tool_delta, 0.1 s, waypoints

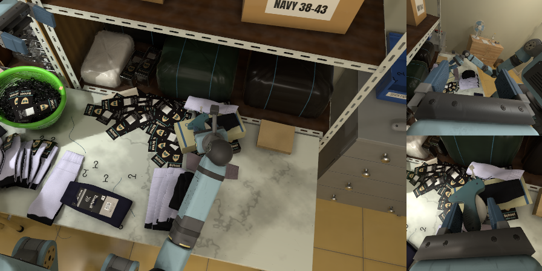R 52 1000 525, -19 65 73, 97 0 25, 51. L -363 633 583, 91 7 -40, -39 -12 -91, 94. Camera 1170, 4 89 45, 100 -4 0

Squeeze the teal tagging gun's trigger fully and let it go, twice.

R497578497485499513498 L500500500
